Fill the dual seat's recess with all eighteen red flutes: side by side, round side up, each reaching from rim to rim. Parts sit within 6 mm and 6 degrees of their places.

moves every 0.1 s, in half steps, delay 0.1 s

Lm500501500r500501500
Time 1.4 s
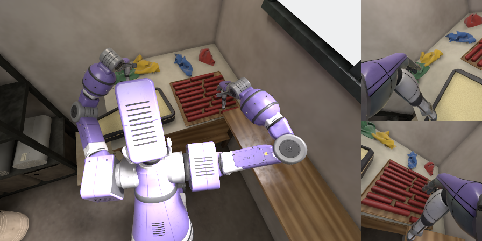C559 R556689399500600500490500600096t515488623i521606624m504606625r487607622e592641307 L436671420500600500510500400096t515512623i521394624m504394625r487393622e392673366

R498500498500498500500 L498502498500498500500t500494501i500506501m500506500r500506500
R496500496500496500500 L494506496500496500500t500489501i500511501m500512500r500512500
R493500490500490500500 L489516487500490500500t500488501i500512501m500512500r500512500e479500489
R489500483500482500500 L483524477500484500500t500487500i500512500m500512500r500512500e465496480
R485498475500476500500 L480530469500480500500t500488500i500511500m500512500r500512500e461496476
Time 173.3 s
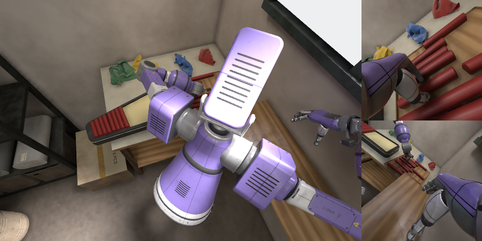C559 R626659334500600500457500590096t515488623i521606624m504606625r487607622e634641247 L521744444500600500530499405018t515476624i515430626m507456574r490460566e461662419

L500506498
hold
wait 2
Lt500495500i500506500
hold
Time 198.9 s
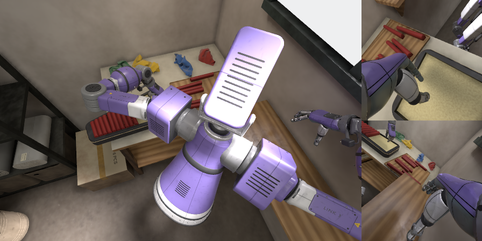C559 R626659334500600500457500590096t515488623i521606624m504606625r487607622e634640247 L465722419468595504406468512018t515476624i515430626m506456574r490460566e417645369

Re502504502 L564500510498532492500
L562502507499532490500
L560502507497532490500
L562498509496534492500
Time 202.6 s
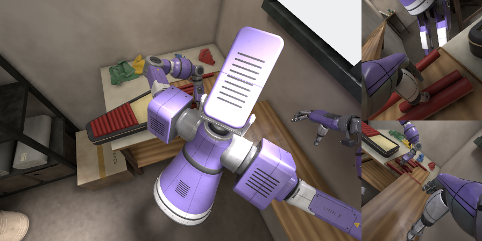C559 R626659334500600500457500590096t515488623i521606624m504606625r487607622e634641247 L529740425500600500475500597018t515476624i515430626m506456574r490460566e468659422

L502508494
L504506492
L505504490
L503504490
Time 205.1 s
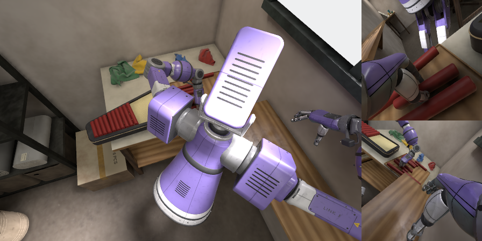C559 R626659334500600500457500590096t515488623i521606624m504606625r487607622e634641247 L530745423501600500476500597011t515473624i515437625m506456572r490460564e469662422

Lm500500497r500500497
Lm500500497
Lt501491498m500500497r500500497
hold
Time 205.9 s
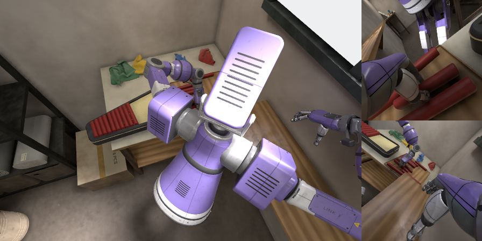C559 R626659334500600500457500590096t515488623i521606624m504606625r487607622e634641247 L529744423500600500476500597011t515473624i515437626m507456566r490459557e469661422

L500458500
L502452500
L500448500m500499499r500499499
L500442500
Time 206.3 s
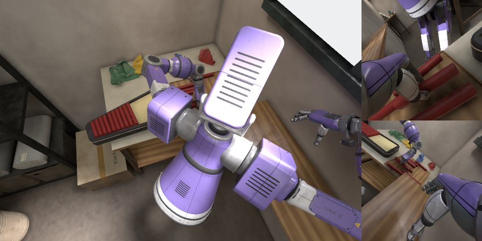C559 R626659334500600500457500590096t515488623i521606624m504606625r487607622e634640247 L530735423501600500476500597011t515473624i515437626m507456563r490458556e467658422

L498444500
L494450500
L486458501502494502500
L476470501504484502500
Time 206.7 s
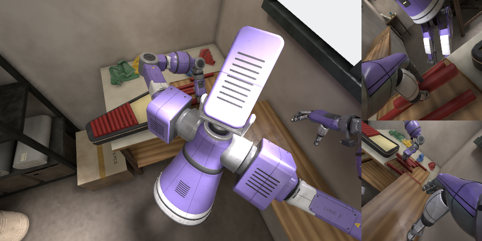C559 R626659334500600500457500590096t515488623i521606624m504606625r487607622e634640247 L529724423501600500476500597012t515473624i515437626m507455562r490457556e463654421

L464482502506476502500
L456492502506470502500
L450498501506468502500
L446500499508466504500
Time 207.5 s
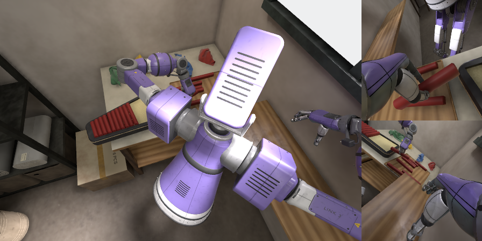C559 R626659334500600500457500590096t515488623i521606624m504606625r487607622e634640247 L510720424494599509438489578012t515473624i515437626m507455562r490457556e441650407

L446500501506468506500
L446500497506466506500
L448500495506466506500e459500446
Re502504502 L446500495506468508500
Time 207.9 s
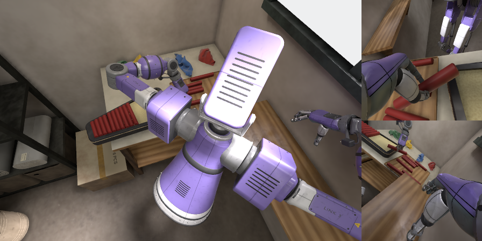C559 R626659334500600500457500590096t515488623i521606624m504606625r487607622e634640247 L498720424487599511422483560012t515473624i515437626m507455562r490457556e432648398

L448500497506468508500e465502448
Re498492496 L446498497506468508500
L446504493504468508500e471502446
Re498496498 L446500491504468508500
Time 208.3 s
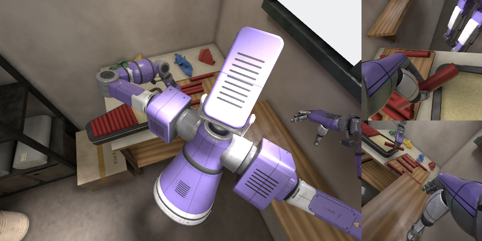C559 R626659334500600500457500590096t515488623i521606624m504606625r487607622e635641247 L487720423478597510412476540012t515473624i515437626m507455562r490457556e424648387

L442502491502466508500
L440500495502466508500
L440502495501468510500
L440500495501468510500e485498451
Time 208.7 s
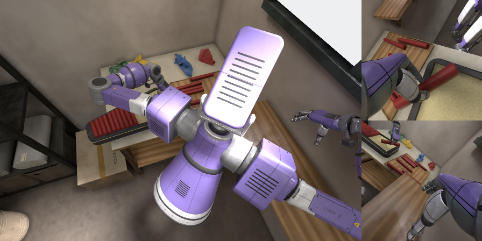C559 R626659334500600500457500590096t515488623i521606624m504606625r487607622e634641247 L474721421471596505406470517012t515473624i515437626m507455562r490457556e419647375

L442498493501468510500
L442498491502468508500
L441498487500468508500
L437500484499466510500
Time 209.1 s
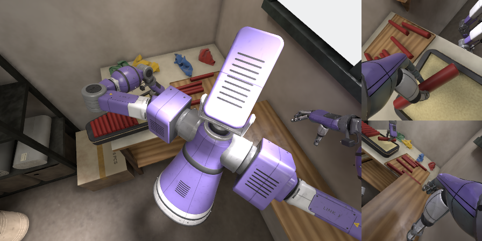C559 R626659334500600500457500590096t515488623i521606624m504606625r487607622e635641247 L460720419464593498407464492012t515473624i515437626m507455562r490457556e416645363

L435500480497466510500
L435500476497466510500e495492450
L439500477497468510500
L441502475497468510500
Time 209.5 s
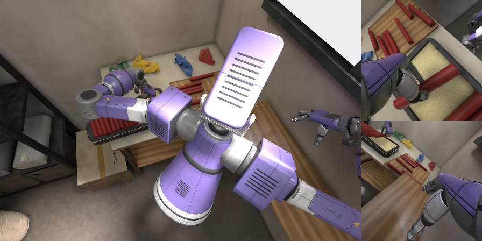C559 R626659334500600500457500590096t515488623i521606624m504606625r487607622e635641247 L448720414460591488413458474012t515473624i515437626m507455562r490457556e415643356

L449506479498472508500
L461516486498478506500
L474522493
L486526495500496502500e498510498
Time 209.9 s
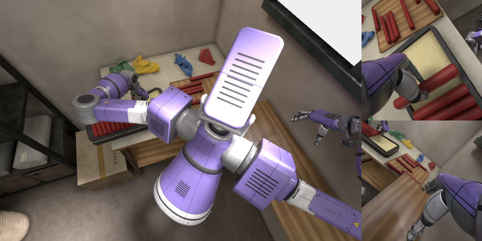C559 R626659334500600500457500590096t515488623i521606624m504606625r487607622e635641247 L438723410459589479422453459012t515473624i515437626m507455562r490457556e415641349

L494526498
L500522500
L500514500500500500500
hold
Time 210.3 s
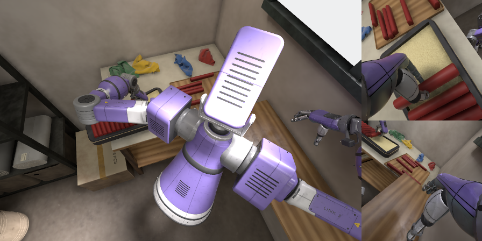C559 R626659334500600500457500590096t515488623i521606624m504606625r487607622e634640247 L438727410458588479422453459012t515473624i515437626m507455562r490457556e415643350

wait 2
L500502500
L500506500
L498512500
L498518498
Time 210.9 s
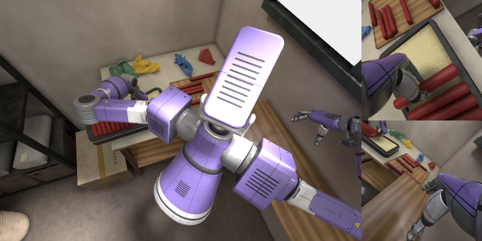C559 R626659334500600500457500590096t515488623i521606624m504606625r487607622e634640247 L438728410458588479422453458012t515473624i515437626m507455562r490457556e415643350

L498520498498500502500
L498520498
L500516500
L500510498
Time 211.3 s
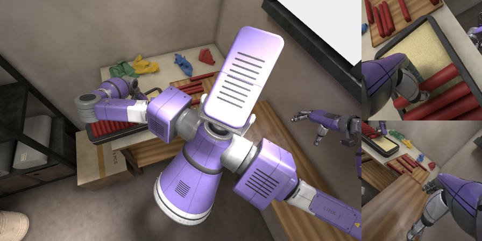C559 R626659334500600500457500590096t515488623i521606624m504606625r487607622e634640247 L437732409458588478422452459012t515473624i515437626m507455562r490457556e415644352

hold
hold
hold
L500498500t501495499i501504499
L498496500t501500500i500501500
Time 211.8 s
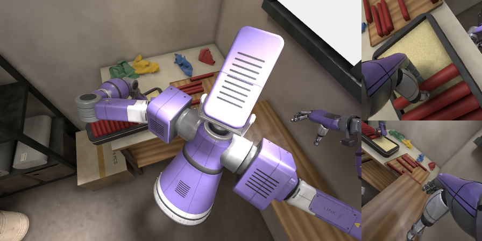C559 R626659334500600500457500590096t515488623i521606624m504606625r487607622e634640247 L437733409458588478422452459012t515473624i515437626m507455562r490457556e415644352

L498496500t500501500i500499500
L500496500t500502500i500499500
Lt500502500i500498500
Lt500503500i500497500
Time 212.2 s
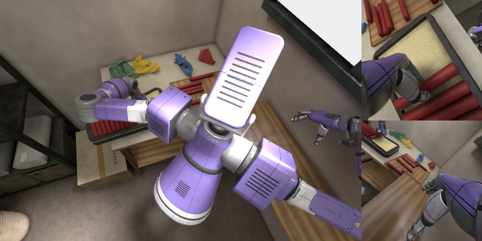C559 R626659334500600500457500590096t515488623i521606624m504606625r487607622e634640247 L437732409458588478422452459014t516474625i515435626m507455562r490457556e415644352

L500500500i500494500m500501504r500501504
Lt500501500i500496500m500502507r500502506
Lm500501508r500502508
Lm499500506
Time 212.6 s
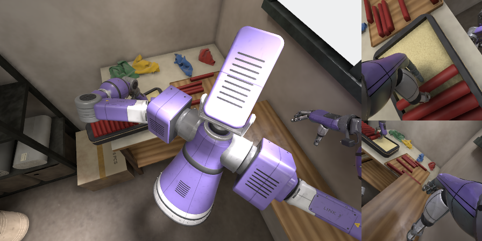C559 R626659334500600500457500590096t515488623i521606624m504606625r487607622e634640247 L437732409458588478422452459018t516477625i515430626m507457568r490459560e415644352

L498498498m499500505r500500504
Li500500499m500500502r500500502
L496496496m500500502
L494496494r500500501
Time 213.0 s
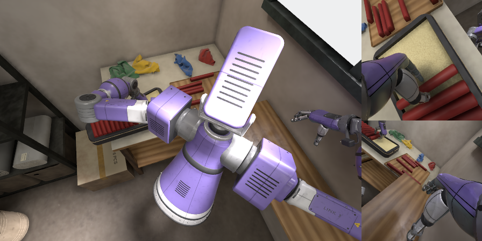C559 R626659334500600500457500590096t515488623i521606624m504606625r487607622e634640247 L437732409458588478422452459018t516477624i515430626m506457573r490460565e415643351

L492498494
L492500496e501504490
L492500496
L492500496
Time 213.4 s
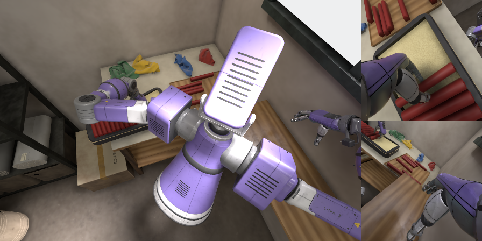C559 R626659334500600500457500590096t515488623i521606624m504606625r487607622e634641247 L435732408458588478422452459018t516477624i515430625m506457574r490460566e415643350

L492500494
L492500494
L492500496
L492500498
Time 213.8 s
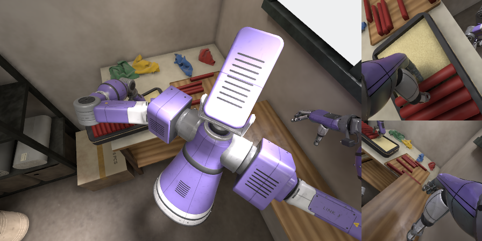C559 R626659334500600500457500590096t515488623i521606624m504606625r487607622e635641247 L434732407458588478422452459018t516477624i515430625m506457574r490460566e415643348

hold
hold
hold
L502496500
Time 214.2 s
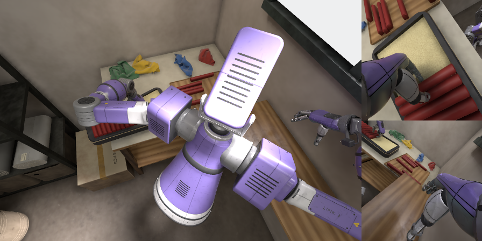C559 R626659334500600500457500590096t515488623i521606624m504606625r487607622e635641247 L433732406458588478422452459018t516477624i515430625m506457574r490460566e415643348

L504492502
L504482504
L506474504
L516470509
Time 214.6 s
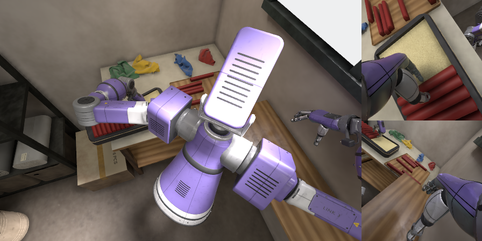C559 R626659334500600500457500590096t515488623i521606624m504606625r487607622e635641247 L433729407458588478422452459018t516477624i515430625m506457574r490460566e415642347

L527470514500496500500e500500506
L545478525502488496500
L562490536507478490500
L578496546507472488500
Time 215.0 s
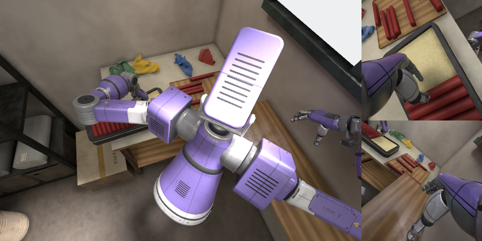C559 R626659334500600500457500590096t515488623i521606624m504606625r487607622e635641247 L440724410460589477424454454018t516477625i515430625m506457574r490460566e415642349

L589498551509470488500e503518554
L591498557509470490500
L585496559509470490500e507520560
L581492559511470489500
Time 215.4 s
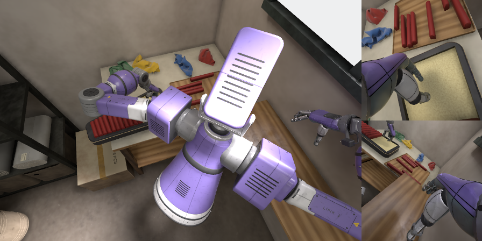C559 R626659334500600500457500590096t515488623i521606624m504606625r487607622e635641247 L459724421472593475433462436018t516477624i515430625m506457574r490460566e416645360

L575490558513470491500
L573490562513470491500
L574492568513470491500e522514567
Re498496498 L572496570513470491500
